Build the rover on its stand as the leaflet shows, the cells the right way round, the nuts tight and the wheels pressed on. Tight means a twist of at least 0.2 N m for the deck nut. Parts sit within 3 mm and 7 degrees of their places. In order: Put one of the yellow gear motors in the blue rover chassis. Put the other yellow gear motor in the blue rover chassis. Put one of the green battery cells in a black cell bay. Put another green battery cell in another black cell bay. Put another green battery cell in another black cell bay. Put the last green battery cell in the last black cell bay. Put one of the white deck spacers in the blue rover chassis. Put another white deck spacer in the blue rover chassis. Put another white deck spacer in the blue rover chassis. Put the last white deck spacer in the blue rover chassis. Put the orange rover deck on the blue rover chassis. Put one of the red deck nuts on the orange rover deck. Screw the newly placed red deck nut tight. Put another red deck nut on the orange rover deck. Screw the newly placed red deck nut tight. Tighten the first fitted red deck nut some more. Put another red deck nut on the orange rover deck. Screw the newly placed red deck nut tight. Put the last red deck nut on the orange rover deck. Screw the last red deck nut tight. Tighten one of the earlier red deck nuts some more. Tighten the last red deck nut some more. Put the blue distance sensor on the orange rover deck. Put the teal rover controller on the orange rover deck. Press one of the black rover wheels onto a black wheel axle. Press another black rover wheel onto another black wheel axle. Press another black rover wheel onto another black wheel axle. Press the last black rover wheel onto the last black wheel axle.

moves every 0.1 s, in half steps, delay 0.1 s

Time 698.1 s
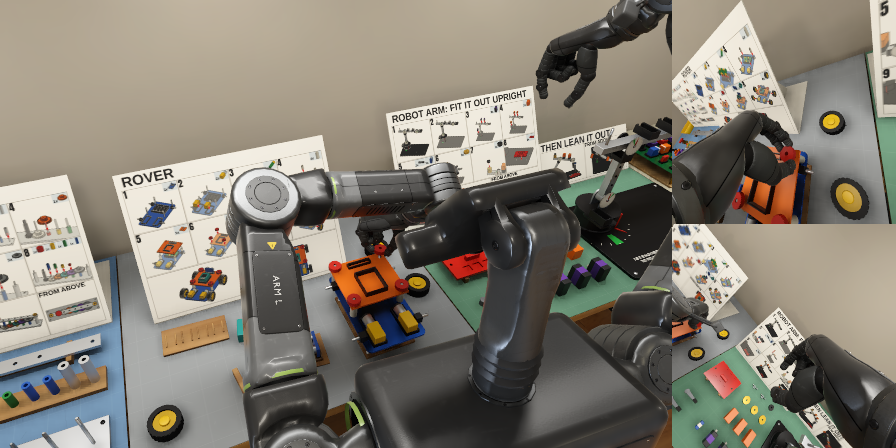C540 R595588441501600499433502574017t515524624i515569626m506544574r490540566l479540559e646598390 L521661425499600500584501446018t514470624i524438625m506438625r490457556l478458551e472602377

L498504499
L498504499
L499504497
L499504497
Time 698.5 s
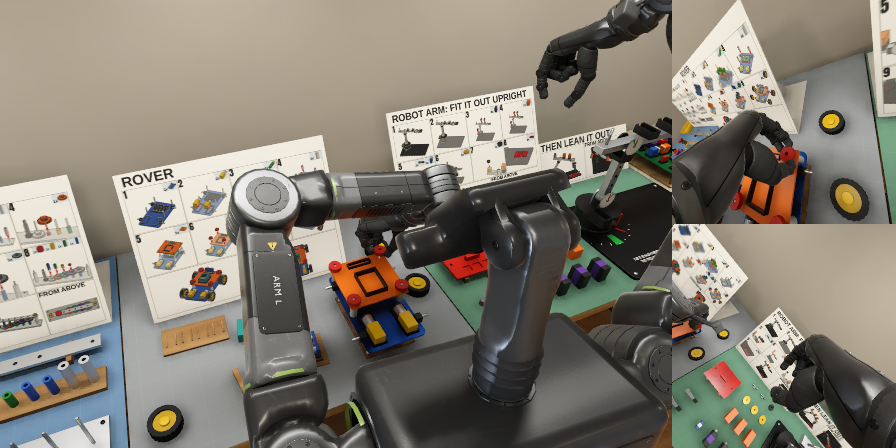C540 R595588441501600499433502574017t515524624i515569626m506544574r490540566l479540559e646598390 L521663425499600500584501446018t514471624i524439625m506438625r490457556l478458551e472602377

hold
L499502497
hold
hold
hold
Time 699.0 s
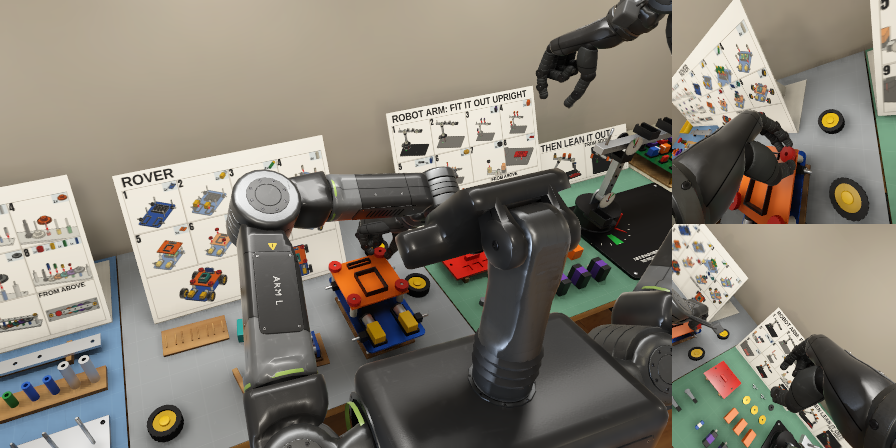C540 R595588441501600499433502574017t515524624i515569626m506544574r490540566l479540559e646598390 L521663425499600500584501446018t514471624i524439625m506438625r490457556l478458551e472603377

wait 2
L499498497500508500500
L499498497500518500500
L499498497500532500500
L499498497500544500500
L499498497500560500500e453496484
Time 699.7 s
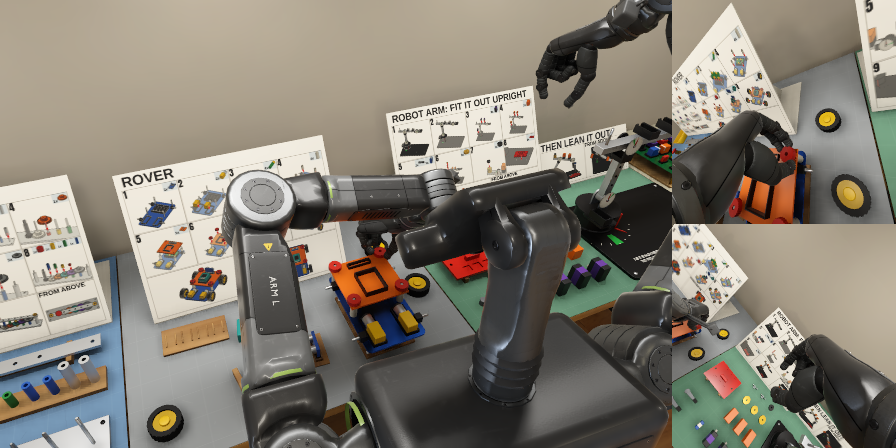C540 R595588441501600499433502574017t515524624i515569626m506544574r490540566l479540559e646598390 L521663425499600500578501437018t514471624i524439625m506438625r490457556l478458551e470603377

L499498497501572498500
L499498497501580498500
L499496497501582498500e429510473
L499498497500584500500
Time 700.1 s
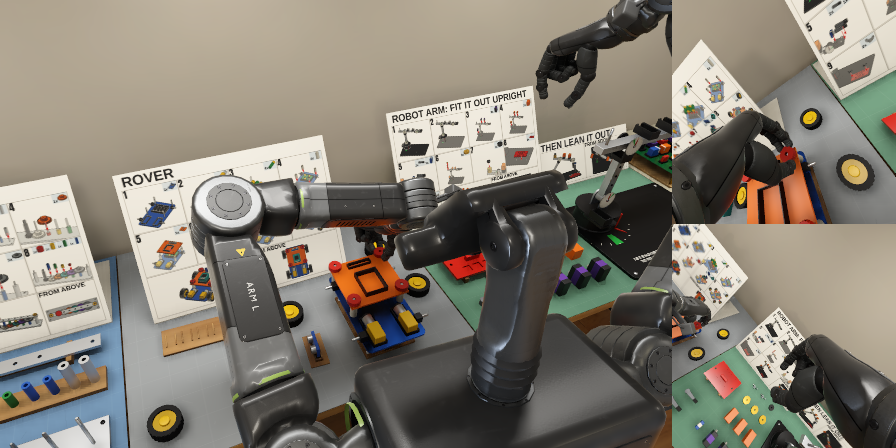C540 R595588441501600499433502574017t515524624i515569626m506544574r490540566l479540559e646599391 L521663425500600501543501410018t514471624i524439625m506438625r490457556l478458551e459603373

L499498497500582500500
L499498497500582500500
L497496497501582498500e447530475
L497496497501582498500
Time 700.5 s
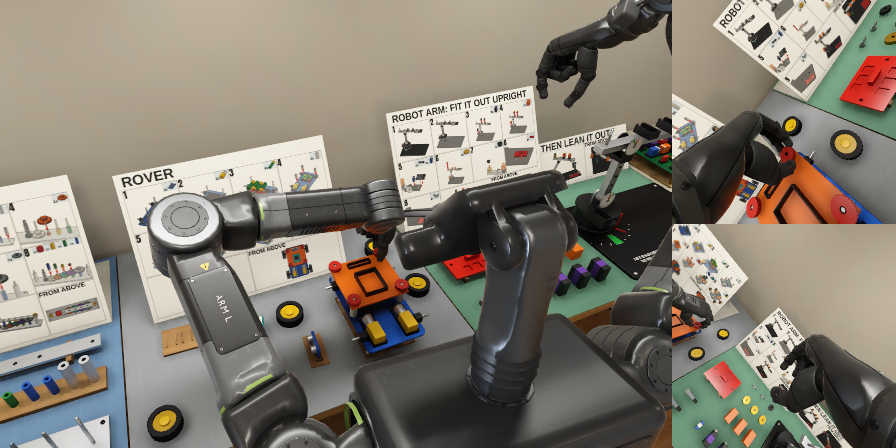C540 R595588441501600499433502574017t515524624i515569626m506544574r490540566l479540559e646599391 L522663425500600500488500401018t515471624i524439625m506438625r490457556l478458551e446607368

L499498497501582498500
L499498497500582500500
L499498497500582500500
L499498497500582500500
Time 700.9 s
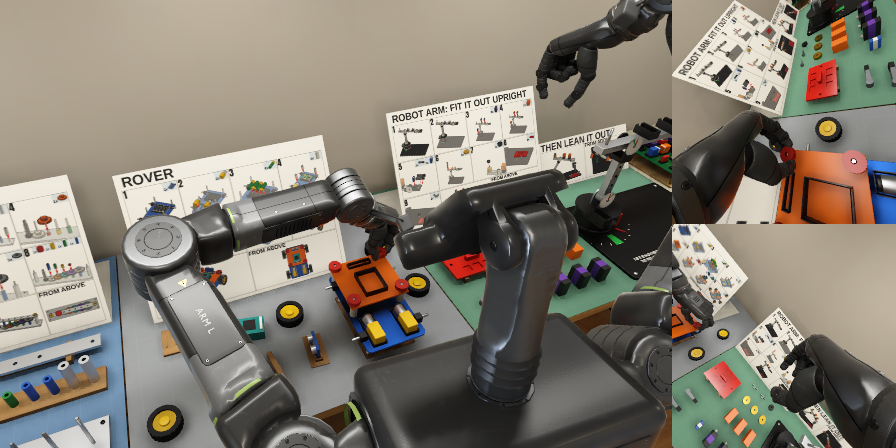C540 R595588441501600499433502574017t515524624i515569626m506544574r490540566l479540559e646599391 L522663425500600500437500422018t515471624i524439625m506438625r490457556l478458551e438614365

L499498497501582498500
L499498497501582498500
L499498497500584500500e537536531
L499498497500584500500
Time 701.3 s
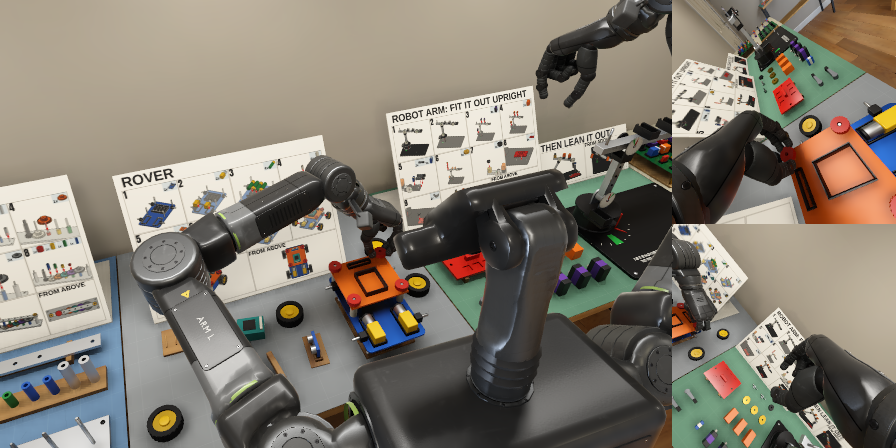C540 R595588441501600499433502574017t515524624i515569626m506544574r490540566l479540559e646599391 L522663425501600500406501466018t515471624i524439625m506438625r490457556l478458551e440625368

L499498497500584500500
L499498497500582500500
L499500497502582501500e575502538
L499500497502582501500
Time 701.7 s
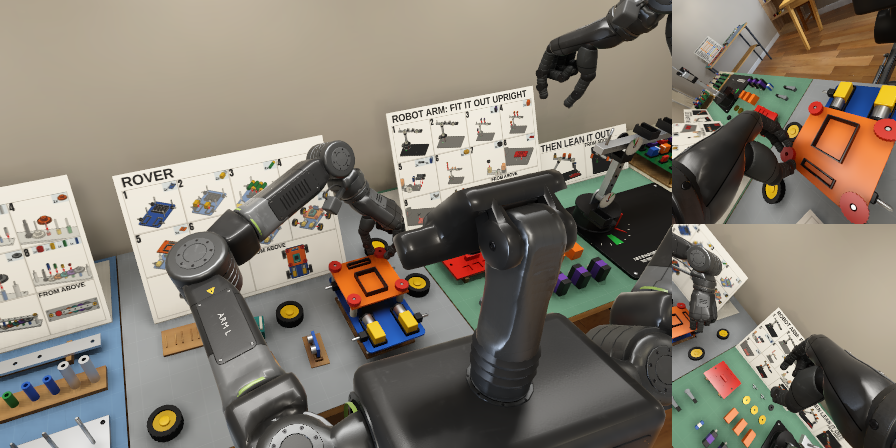C540 R595588441501600499433502574017t515524624i515569626m506544574r490540566l479540559e646599391 L522663424501600499402501521017t515471624i524439625m506438625r490457556l478458551e450629375

L499498497502584501500
L499500497500584500500e593486532
L499498497499582502500e593470525
L499498497501572503500e583462517
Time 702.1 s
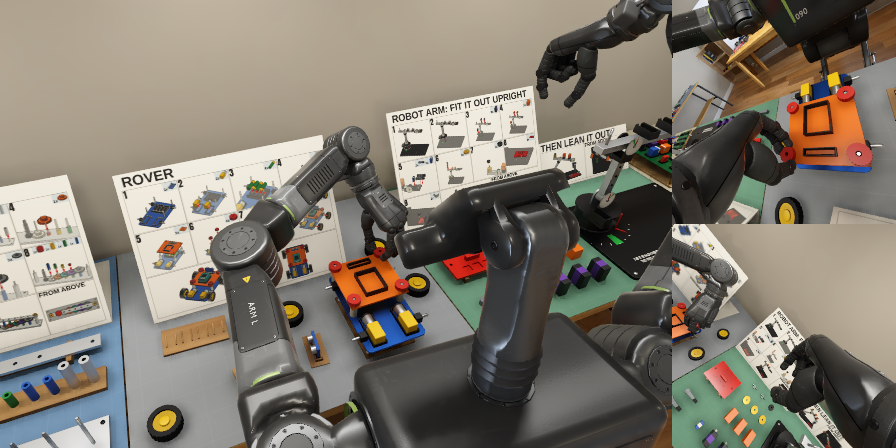C540 R595588441501600499433502574017t515524624i515569626m506544574r490540566l479540559e646598390 L522663424502600499428502569017t515471624i524439625m506438625r490457556l478458551e466628381

L499498497501562503500e576458508
L500498496501556503500e572446502
L500498496501552503500e574436497
L499498497501548503500e577436489
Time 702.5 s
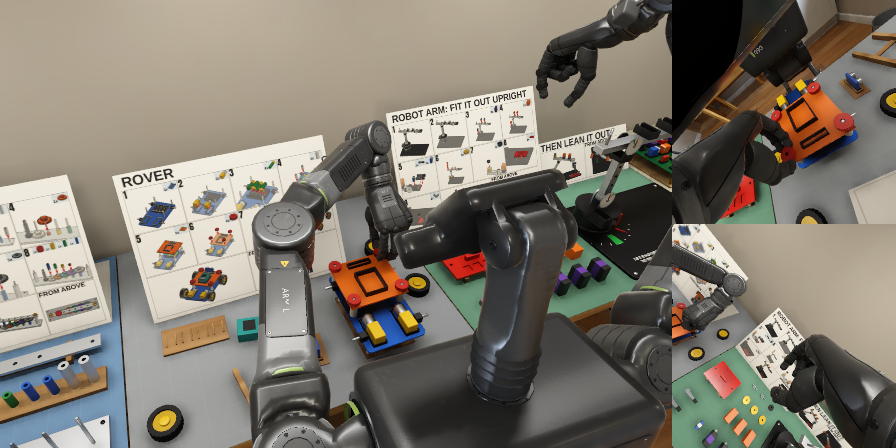C540 R595588441501600499433502574017t515524624i515569626m506544574r490540566l479540559e646598391 L522663424501600498465502594017t515471624i524439625m506438625r490457556l478458551e480620383

L498498499502538501500e571450489
L498498499502528501500t498488497i499507498m501503499e557468490
Re503498499 L496498499502516501500
hold
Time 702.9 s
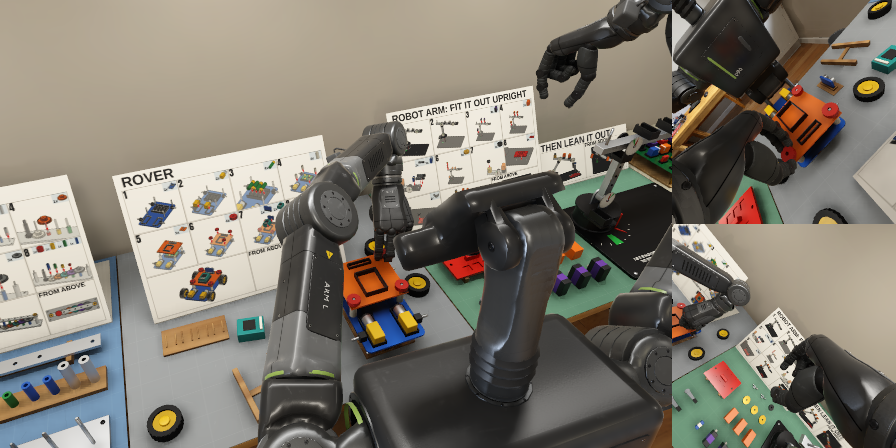C540 R595588441501600499433501574017t515524624i515569626m506544574r490540566l479540559e646599391 L522663423501600498491502600017t516471624i524438625m506438625r490457556l478458551e492609381

hold
L497502497
L496498499501500503500
hold
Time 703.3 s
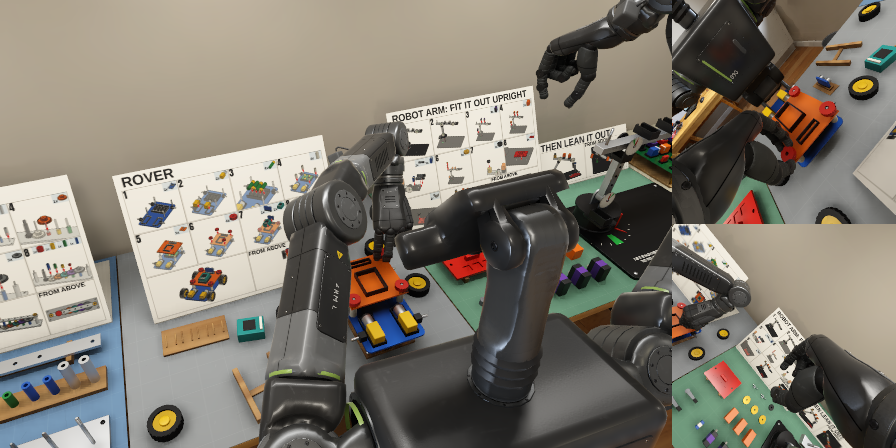C540 R595588441501600499433502574017t515524624i515569626m506544574r490540566l479540559e646599391 L522663424501600498494502600017t515470624i524438625m507438625r490457556l478458551e494608381

hold
Lt500491498i499507498
Lt500496499i499503499m500502499
Lt500501500i500499500m500499500
Lt500501500m500499500
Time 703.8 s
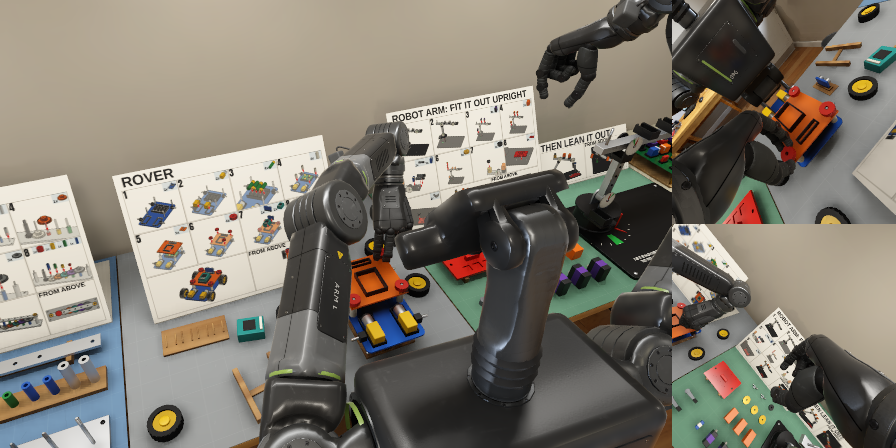C540 R595588441501600499433502574017t515524624i515569626m506544574r490540566l479540559e646599391 L522663424500600498494502600019t514471624i524437626m507437625r490457556l478458551e494608381

Lt500502500i500498500m500498500
Lt500502500i500498500m500498500
Lt500505500i500495500m500496500r500500501
Lt501506500i500492500m500492500r500501502l500501501
Lm500494500r500502506l501502505
Lr500501504l501503505
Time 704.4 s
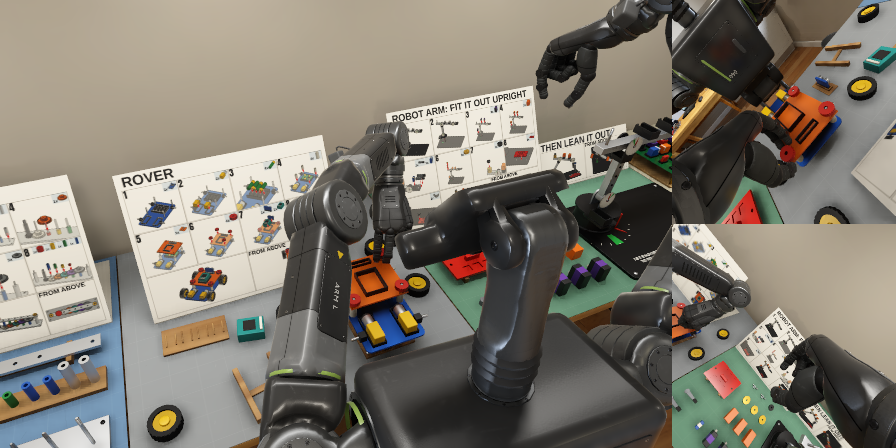C540 R595588441501600499433502574017t515524624i515569626m506544574r490540566l479540559e646599391 L521663424500600499494501600029t514476624i524432626m507431625r490458556l478458551e494608381

Lr500501506l501502506
Lr500501505l500500503
Ll500500503
L500498496
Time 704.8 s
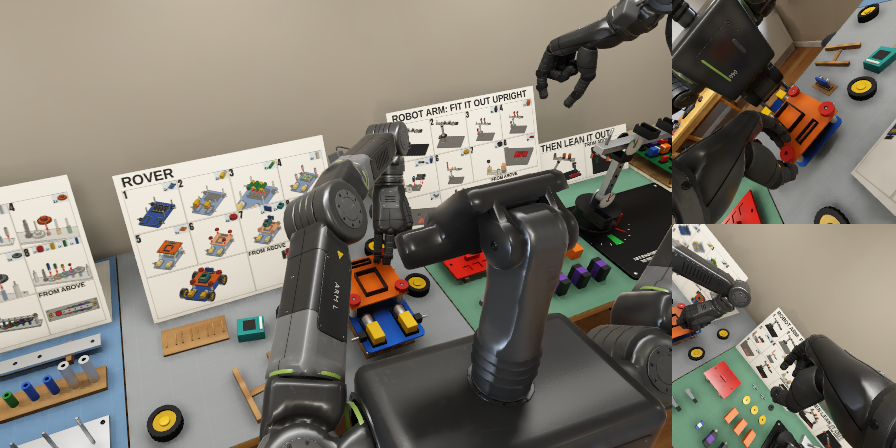C540 R595588441501600499433502574017t515524624i515569626m506544574r490540566l479540559e646599391 L521663424500600499494501600036t515478624i524428626m507428625r490460563l479461557e494608381

Lr500500501l500500502
L500498496500494500500l500500501
L500498496500486500500
L499498497500472500500e473508503
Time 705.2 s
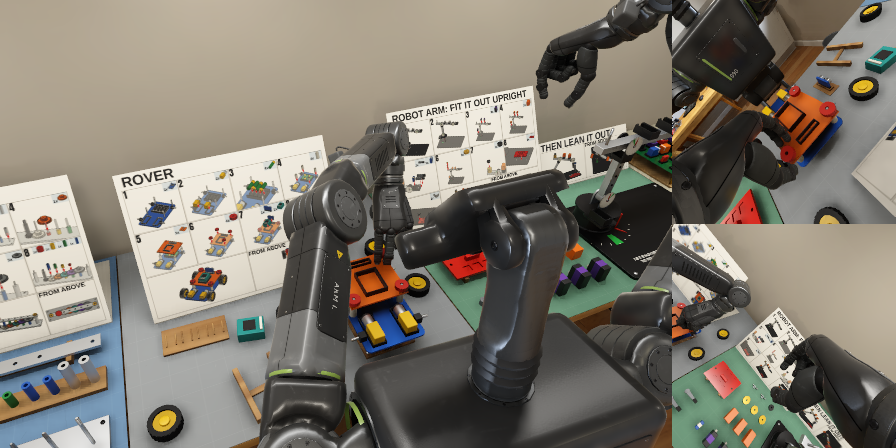C540 R595588441501600499433502574017t515524624i515569626m506544574r490540566l479540559e646599391 L522663424500600498492501600036t515478624i524428626m507428625r490460566l479461559e494608381

L499496497500460500500e454510502
L497494497500444500500e433510502
L499490497502432501500e418506496
L499492497502418501500e399508489
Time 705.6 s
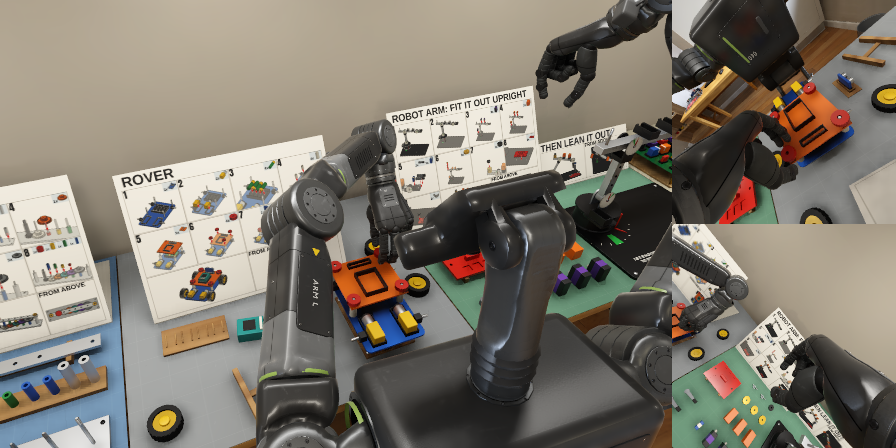C540 R595588441501600499433502574017t515524624i515569626m506544574r490540566l479540559e646599391 L522663424500600498462501593036t515478624i524428626m507428625r490460566l479461559e486609381

L499492497500408500500e388514480
L497494497500402500500e380522473
L497492497501402498500e382528467
L498498495501400498500e390532462
